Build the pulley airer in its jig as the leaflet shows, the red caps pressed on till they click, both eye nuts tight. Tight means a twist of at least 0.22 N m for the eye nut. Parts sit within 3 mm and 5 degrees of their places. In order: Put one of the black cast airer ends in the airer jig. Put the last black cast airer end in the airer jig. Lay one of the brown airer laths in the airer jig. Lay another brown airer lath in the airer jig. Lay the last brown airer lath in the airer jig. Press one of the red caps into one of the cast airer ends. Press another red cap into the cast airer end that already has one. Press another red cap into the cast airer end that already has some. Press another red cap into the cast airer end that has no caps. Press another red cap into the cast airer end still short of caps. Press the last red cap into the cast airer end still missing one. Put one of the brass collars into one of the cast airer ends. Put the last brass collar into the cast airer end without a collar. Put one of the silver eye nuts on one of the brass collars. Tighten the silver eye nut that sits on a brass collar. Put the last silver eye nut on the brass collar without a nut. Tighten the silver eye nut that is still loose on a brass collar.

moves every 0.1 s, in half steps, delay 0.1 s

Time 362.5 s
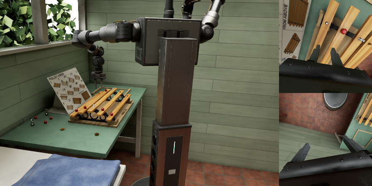C517 R595524719500600500404500472110e642442676 L422631688500600500600500501037e400531640

L443512369500440500500
L445520368500434500500
L447522370500434500500
L446526372500434498500
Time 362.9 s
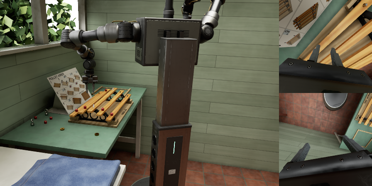C517 R595524719500600500404500472110e642442676 L410634663499600500592500539037e390530616

L444530372500434498500
L440536373500436500500
L435538376498442500500
L424538379498452500500
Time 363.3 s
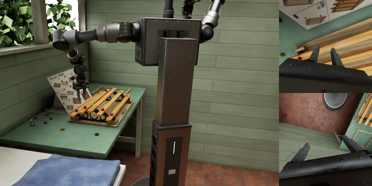C517 R595524718500600500404500472110e642442676 L399639639500600501567500574037e387529594

L413536391500466500500
L397538408502486500500
L386538426502508500500
L373538447500532500500
